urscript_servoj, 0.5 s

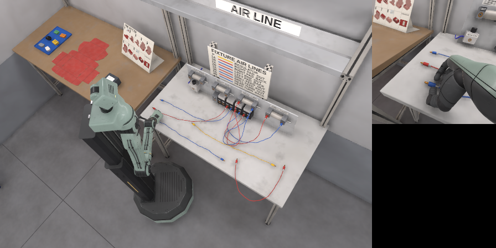R joints -84 -24 122 -1 -54 40, 81 379 4, -35 26 -90, 60 80 0, 12, tips 22 34 129, 23 78 131, 8 52 90, -13 48 80. Torso joints 745. Base. Camera 609 -826 1925, -12 50 -86, 99 -2 -15
servoj([-1.4675, -0.4199, 2.1290, -0.0128, -0.9394, 0.7027])
rq_move(229)
set_thumb([0.022, 0.034, 0.129])
set_index([0.023, 0.078, 0.131])
set_middle([0.008, 0.052, 0.090])
set_ring([-0.013, 0.048, 0.080])
set_torso([0.745])
set_base([0.000, 0.000, 0.0000])

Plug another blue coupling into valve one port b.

servoj([-1.4737, -0.4206, 2.1146, -0.0259, -0.9252, 0.7214])
set_base([0.000, 0.000, -0.0005])
